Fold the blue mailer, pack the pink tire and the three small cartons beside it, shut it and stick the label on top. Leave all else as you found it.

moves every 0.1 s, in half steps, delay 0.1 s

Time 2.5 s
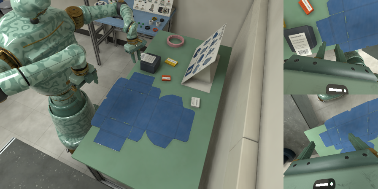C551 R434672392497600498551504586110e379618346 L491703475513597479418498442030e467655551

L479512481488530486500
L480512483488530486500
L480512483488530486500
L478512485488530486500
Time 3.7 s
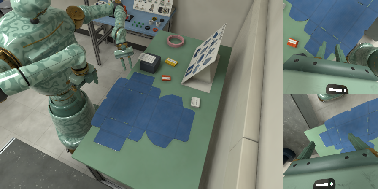C551 R434672392497600498551504586110e379618346 L479711464517582446402522502030e459660562

L476510484488530486500
L476512484490530486500
L474512483490530486500
L474512483488530486500
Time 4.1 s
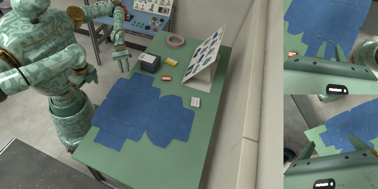C551 R434672392497600498551504586110e379618346 L475714460512576436408533521030e456661564

L473510485488530486500
L473510485488528484500
L469516490490520480500
L468524496489512476500
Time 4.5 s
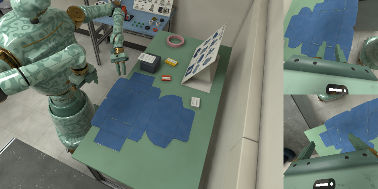C551 R434672392497600498551504586110e379618346 L470716456507569428419546536030e455663565

L461528503488506471500
L458530506487502469500
L458532506485500468500
L460534502485500466500
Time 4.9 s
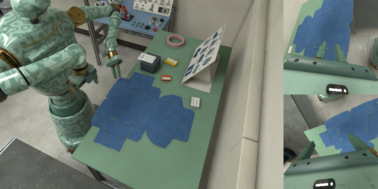C551 R434672392497600498551504586110e379618346 L462722457517560422432564535030e451667567

L461534503485500466500
L460530502485500466500
L463528503487500467500
L471526506485500466500
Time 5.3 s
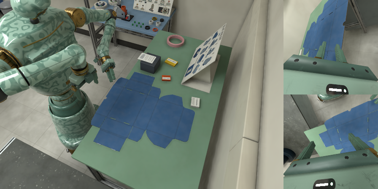C551 R434672392497600498551504586110e379618346 L454729457530546417449582527030e444678569

L481528509485500466500
L488528511487500467500
L495526511487500467500
L497526510488500465500
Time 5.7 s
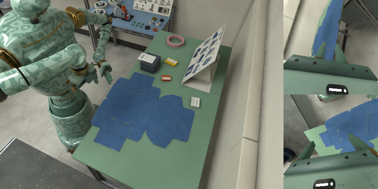C551 R434672392497600498551504586110e379618346 L450735459540530413470594519030e435687569

L495524509485500466500e481530486
L496522507485500466500
L497514501488500471500
L501508496492500479500
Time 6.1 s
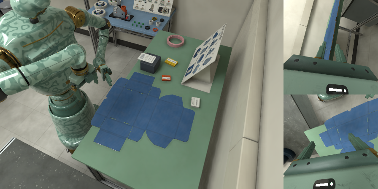C551 R434672392497600498551504586110e379618346 L450740460545511411494599509030e430694567

L504504495495500488500
hold
hold
L502498494
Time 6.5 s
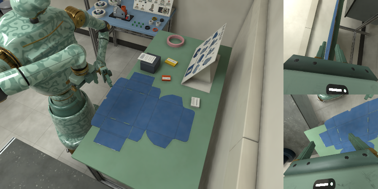C551 R434672392497600498551504586110e379618346 L450740460545505411501600506030e429697564

L507500485
L514500475
L519500466
L522500463
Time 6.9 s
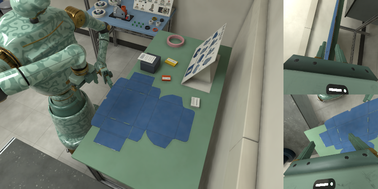C551 R434672392497600498551504586110e379618346 L452740456545505411501600506030e429699563

L520502464
L515500471
L508498480
L504498489
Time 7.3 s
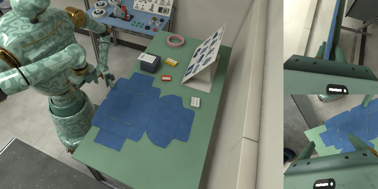C551 R434672392497600498551504586110e379618346 L456741449545505411501600506030e430702558

L501500498
hold
hold
hold
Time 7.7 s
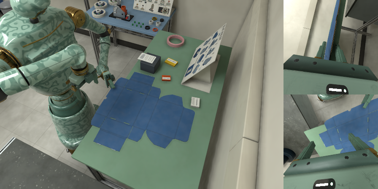C551 R434672392497600498551504586110e379618346 L456741448545505411501600506030e431703557

hold
L500498500500500500470
hold
hold
hold
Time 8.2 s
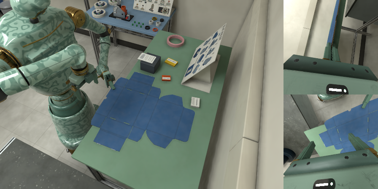C551 R434672392497600498551504586110e379618346 L456741448545505411501600506003e431703557

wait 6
L500498500503500505500
L500494500505500510500
L502492501507500519500
L502490501509500524500
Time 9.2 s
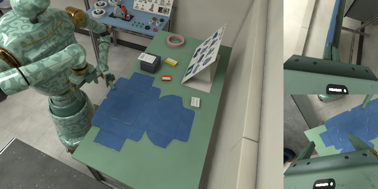C551 R434672392497600498551504586110e379618346 L457740448545509411496600508003e431702558

L501488503511500526500
L500488500511500526500
L502488501510500528500
L504488499512500529500
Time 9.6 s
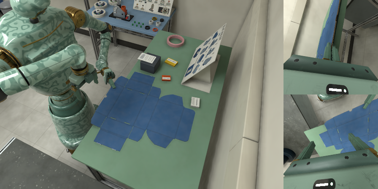C551 R434672392497600498551504586110e379618346 L457738448542523412478596515003e432699561

L507488498512502529500
L505490497512502529500
L503490497512500529500
L503490499512500529500
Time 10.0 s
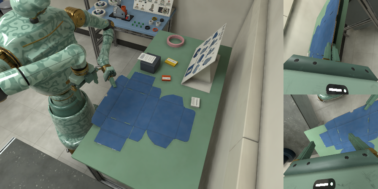C551 R434672392497600498551504586110e379618346 L458736448536538415461589523003e438694562

L507490498511502531500
L509492497511502531500
L508492496512500529500
L505492497512500529500
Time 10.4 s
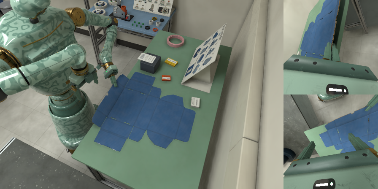C551 R434672392497600498551504586110e379618346 L460734447527551418444578529003e446687561

L505492497512500529500
L505494497512500529500
L507494498512500529500
L508492496512500529500
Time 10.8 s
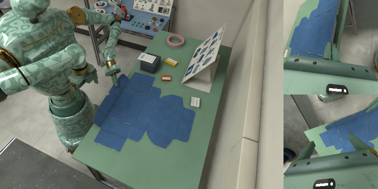C551 R434672392497600498551504586110e379618346 L461732447516561423431563535003e453681558

L510492495512500529500
L510494495512500529500
L512494495512500529500
L510496495512498529500
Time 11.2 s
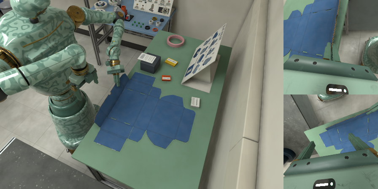C551 R434672392497600498551504586110e379618346 L463731446503569428420545540003e459675555

L510496495512498529500
L509496497512498529500
L509498497512500529500
L509498497513498527500
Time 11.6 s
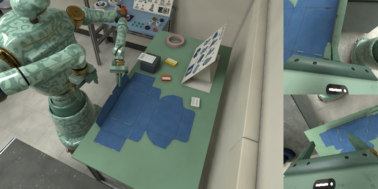C551 R434672392497600498551504586110e379618346 L465730445489574433413525542003e463671551

L509500497511498526500
L511500497513498527500e518490476
L512500495512498529500e517492472
L512502495513498527500
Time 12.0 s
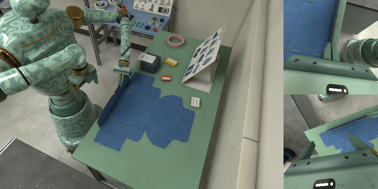C551 R434672392497600498551504586110e379618346 L467730444474575439410505544003e467669547

L512502495511498526500
L513504493511498526500
L513504493511498526500
L513506493511500526500
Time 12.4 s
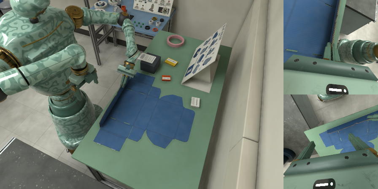C551 R434672392497600498551504586110e379618346 L469730443460573445411483543003e470669541

L513506493511500526500
L511506493511500526500
L511506493511498526500
L508508494511498524500
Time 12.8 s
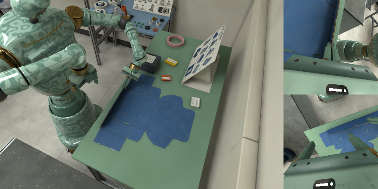C551 R434672392497600498551504586110e379618346 L471730442446568451417463541003e472670533

L508506496509500519500
L505504497506500514500
hold
hold
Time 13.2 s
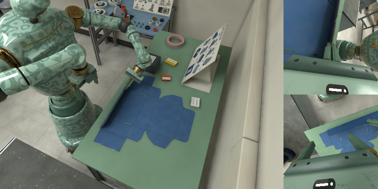C551 R434672392497600498551504586110e379618346 L473731442437563454422450538003e473672527

hold
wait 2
L497500501499500496500
L495500503497500491500
L490500505493500483500
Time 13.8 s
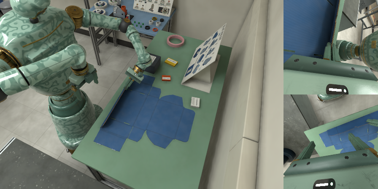C551 R434672392497600498551504586110e379618346 L473731442438563454422451539003e473672527

L487500507493500477500
L485498508491500474500
L485500508491500474500e493488536
L486500506489500474500e494488534
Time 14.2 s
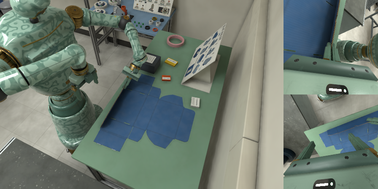C551 R434672392497600498551504586110e379618346 L471730442449569450415467541003e472671534

L486500506491500476500
L485500508491500476500
L485500508491502476500
L487502507491502481500
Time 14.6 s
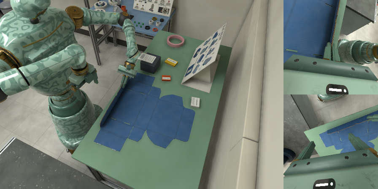C551 R434672392497600498551504586110e379618346 L469730443463574444410487542003e470668541

L491502503494500486500
L493502502
hold
hold
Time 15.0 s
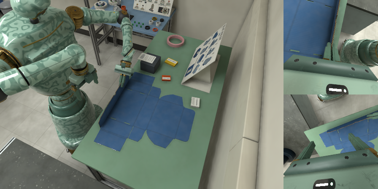C551 R434672392497600498551504586110e379618346 L467729444472575440410500543003e468668545

hold
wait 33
L500502500502500507500
L504502499505500512500
L507502498509500519500
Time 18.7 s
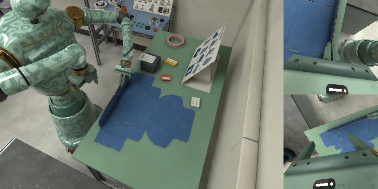C551 R434672392497600498551504586110e379618346 L467729444470575441410498543003e468668544

L511502497509500524500
L514504496511500526500
L514504494511500524500
L513504493511498524500
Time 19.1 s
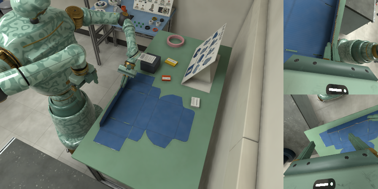C551 R434672392497600498551504586110e379618346 L469730444458573446412481543003e471669539

L512506495511498524500
L512506495511498526500
L513506493511500526500
L511506493511500524500
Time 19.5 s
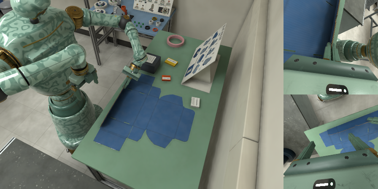C551 R434672392497600498551504586110e379618346 L472730443444567451417461540003e473671532

L508508494509500524500
L508510496511498524500
L508510494511498526500e499522456
L508512494511500526500e494530452
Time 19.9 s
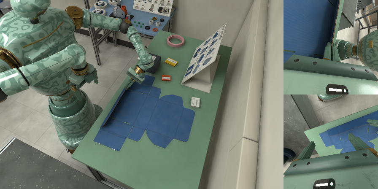C551 R434672392497600498551504586110e379618346 L474732442432559456426443537003e474673523

L508512494511500524500e491532449
L508510494511500524500e487538448
L506510495509498524500e481544448
L505510497509498519500e479542452
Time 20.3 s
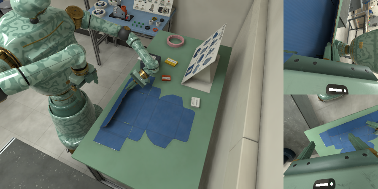C551 R434672392497600498551504586110e379618346 L475733441422549461439428532003e472679513

L503508499506500514500e482532459
L498508499505500510500
hold
hold
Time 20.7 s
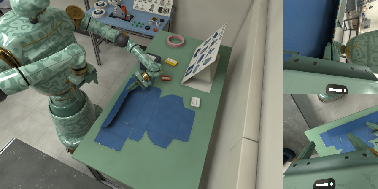C551 R434672392497600498551504586110e379618346 L476734441418543462446421529003e469685505

hold
hold
hold
hold
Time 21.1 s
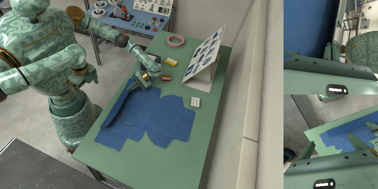C551 R434672392497600498551504586110e379618346 L476734440418542462446421528003e469685505

L496504501501500503500
hold
hold
hold
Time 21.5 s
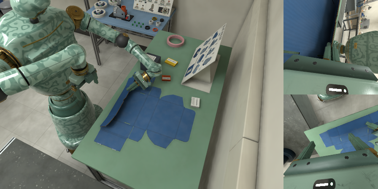C551 R434672392497600498551504586110e379618346 L476734440417542462447420528003e469685505

hold
hold
L496504501
hold
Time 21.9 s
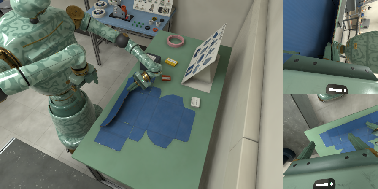C551 R434672392497600498551504586110e379618346 L476734440417542462447420528003e469685505

hold
L493502502499500497500
L493500502496500492500
L491498503494500486500e492516537
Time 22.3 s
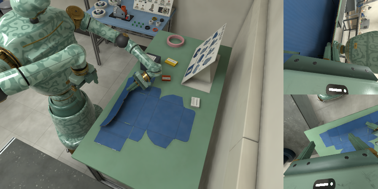C551 R434672392497600498551504586110e379618346 L476734440418542462446421529003e469686506

L491494503492500479500e489518547
L490494505489500474500
L490494505489500474500
L490494505489500474500
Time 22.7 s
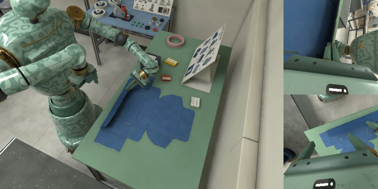C551 R434672392497600498551504586110e379618346 L475733441425552459435431533003e468688515

L488494505489502474500
L487494507489502474500
L487494507489502474500
L490494505489500474500
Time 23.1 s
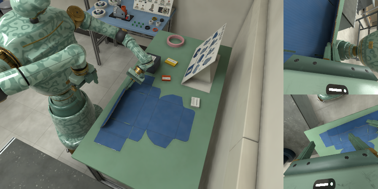C551 R434672392497600498551504586110e379618346 L473731441436562455423448537003e466689524

L490496505489500476500
L488496505489500476500
L486498504489502474500
L486498506489502474500
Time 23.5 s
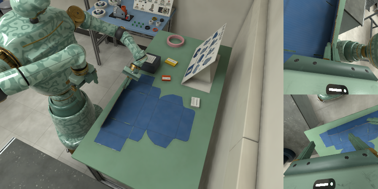C551 R434672392497600498551504586110e379618346 L471730442448569450415466541003e463690532

L484498505491502474500
L484500505491500474500
L484502505489500474500
L487504507492502479500
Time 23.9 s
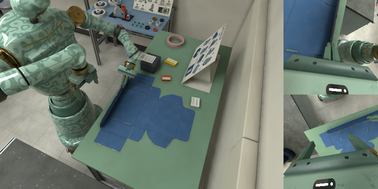C551 R434672392497600498551504586110e379618346 L469730443462574444410486542003e460691539

L490504505494502486500
hold
hold
hold
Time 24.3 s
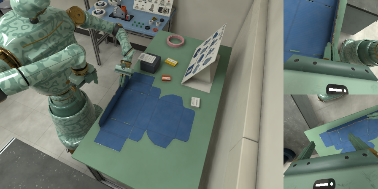C551 R434672392497600498551504586110e379618346 L467729444471575441410499543003e457691544

L497504501500500500500
hold
hold
hold
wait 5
